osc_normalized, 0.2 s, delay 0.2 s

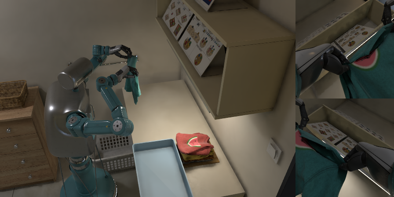R 454 -62 532, 78 29 -56, 52 19 83, 0, tips 13 38 126, 18 49 125, 5 49 126. L 452 174 530, 76 -28 -59, -55 20 -81, 2, tips 13 -39 123, 22 -55 125, 5 -57 124. Base. Camera 270 -1426 1378, 15 79 -60, 98 -21 -3

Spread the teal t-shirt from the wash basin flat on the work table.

[0.167, -0.001, -0.069, 0.001, -0.007, 0.001, 1.00, 0.000, 0.000, 0.000, 0.000, 0.000, 0.000, 0.000, 0.000, 0.000, 0.171, 0.001, -0.059, -0.001, -0.023, 0.000, 1.00, 0.000, 0.000, 0.000, 0.000, 0.000, 0.000, 0.000, 0.000, 0.000, 0.000, 0.000, 0.000]
